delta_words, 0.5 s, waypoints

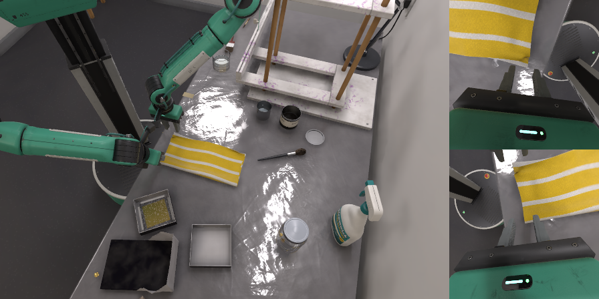R -254 886 506, 18 89 43, 94 -3 -33, 35. L -211 889 635, 5 100 0, -95 5 31, 35. Camera 948, -1 86 52, 100 1 0

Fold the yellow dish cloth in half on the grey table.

R right 0 tipaway 0 L right 1 down 17 near 15 tipaway 2 tipleft 1 close 23
